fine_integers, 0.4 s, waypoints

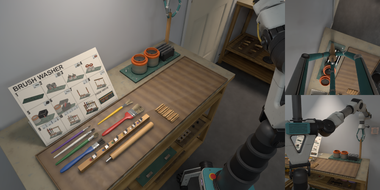R 382 -780 256, -1 0 -100, -57 82 0, 22, tips 0 -17 200, 15 9 199, -15 9 200. Base. Camera 532 499 851, 0 -70 -72, -100 -2 2
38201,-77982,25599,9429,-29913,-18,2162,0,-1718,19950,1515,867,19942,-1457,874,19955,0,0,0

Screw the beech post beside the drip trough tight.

38144,-78013,25609,6242,-30705,80,521,0,-556,19579,147,88,19456,-37,-34,19442,2,7,-4
